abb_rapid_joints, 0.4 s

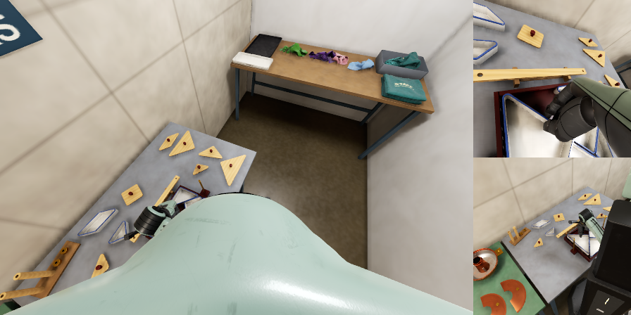R joints -66 -8 128 -15 -107 41, 240 298 885, -29 -11 -95, 90 30 -31, 0, tips 21 46 148, 32 62 150, 7 63 149, -13 52 67. Torso joints 699. Base. Camera 100 0 1666, 53 -1 -84, -1 -100 0
MoveAbsJ [-65.9,-8.3,128.0,-15.2,-106.5,40.9], vmax, fine, tool0;
g_MoveTo 0.0;
Set_thumb [20.6,45.8,148.3];
Set_index [31.5,62.3,150.2];
Set_middle [7.2,63.1,149.0];
Set_ring [-13.4,51.9,67.4];
Set_torso [699.4];
Set_base [0.0,0.0,0.0];

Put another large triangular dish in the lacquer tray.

MoveAbsJ [-65.6,-8.7,126.7,-14.6,-104.9,41.3], vmax, fine, tool0;
Set_thumb [25.9,80.9,131.4];
Set_index [26.6,45.9,143.0];
Set_middle [6.8,51.4,143.3];
Set_ring [-13.4,52.0,67.5];
Set_base [0.2,0.0,0.0];
